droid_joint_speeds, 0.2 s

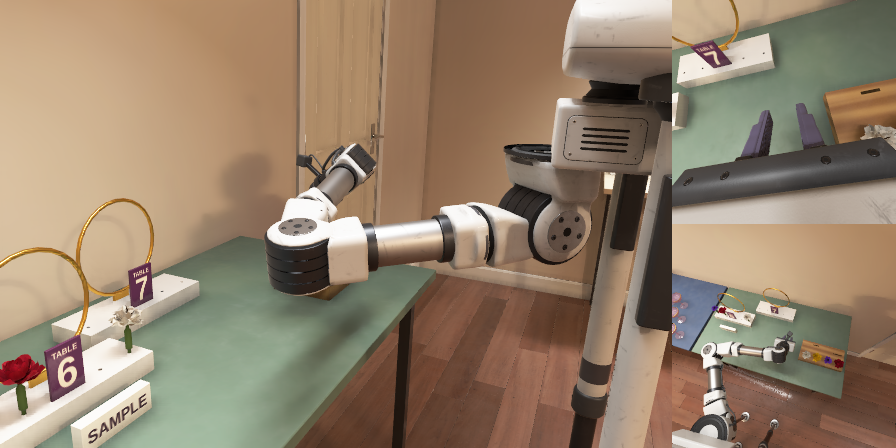R joints -37 83 81 127 136 94 -79, 746 -178 1005, 71 -6 -70, -8 -100 1, 32. Torso joints 650. Base. Camera 254 848 1342, 33 -90 -27, -94 -35 2

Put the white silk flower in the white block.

[0.36, 0.22, 0.17, 0.34, 0.01, 0.29, -0.67, 0.71, 0.002, 0.000, 0.000, 0.00]
